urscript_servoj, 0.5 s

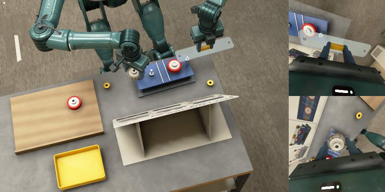R joints 95 31 -87 93 -85 95 -63, 480 -116 148, 0 1 -100, -82 -58 -1, 55. L joints 99 38 -91 93 -82 94 49, 491 169 159, 0 0 -100, 11 99 0, 39. Torso joints 304. Base. Camera 1282 -344 1533, -44 14 -88, 38 92 -4
servoj([1.6636, 0.5450, -1.5200, 1.6280, -1.4830, 1.6574, -1.0993]) # right
rq_move(128) # right
servoj([1.7320, 0.6605, -1.5843, 1.6203, -1.4384, 1.6480, 0.8554]) # left
rq_move(164) # left
set_torso([0.304])
set_base([0.000, 0.000, 0.0000])

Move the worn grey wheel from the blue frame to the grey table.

servoj([1.5548, 0.7073, -1.5980, 1.6201, -1.5828, 1.5310, -1.2751]) # right
rq_move(154) # right
servoj([1.7331, 0.6605, -1.5839, 1.6205, -1.4378, 1.6494, 0.8558]) # left
rq_move(204) # left
